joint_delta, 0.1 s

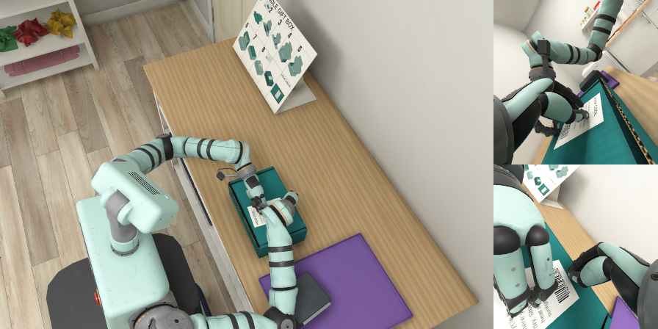R joints 69 27 -41 101 69 -94 75, 549 35 937, 1 21 -98, 91 41 10, 0, tips 13 40 101, 17 47 104, 4 43 103. L joints 45 44 -25 110 117 -66 -21, 468 49 941, 6 -53 -85, -10 84 -53, 8, tips 16 -28 106, 18 -49 105, 4 -49 105. Torso joints 194. Base. Camera 161 -500 2202, 23 49 -84, 91 -41 1

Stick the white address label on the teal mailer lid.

R500500500499500501499500t501508497i500494498m500499500 L497499500500499500496508t500508501i500499500m500500500 B500500500
